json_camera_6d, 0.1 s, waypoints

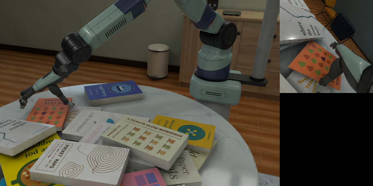R -314 53 921, -1 90 44, -100 2 -6, 96, tips 16 -35 108, 21 129 108, 4 129 109, -13 129 106, -30 122 88. Camera 505, 1 -90 -44
{"arm": {"position": [-0.314, 0.053, 0.921], "rotation": [0.062, 0.440, -0.896, -0.998, 0.018, -0.060], "gripper": 0.096, "thumb": [0.016, -0.035, 0.108], "index": [0.021, 0.129, 0.108], "middle": [0.004, 0.129, 0.109], "ring": [-0.013, 0.129, 0.106], "little": [-0.030, 0.122, 0.088]}}

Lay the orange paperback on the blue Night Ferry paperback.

{"arm": {"position": [-0.313, 0.070, 0.928], "rotation": [0.062, 0.440, -0.896, -0.998, 0.017, -0.060], "gripper": 0.096, "thumb": [0.015, -0.027, 0.113], "index": [0.021, 0.122, 0.112], "middle": [0.004, 0.125, 0.112], "ring": [-0.013, 0.124, 0.110], "little": [-0.029, 0.120, 0.089]}}
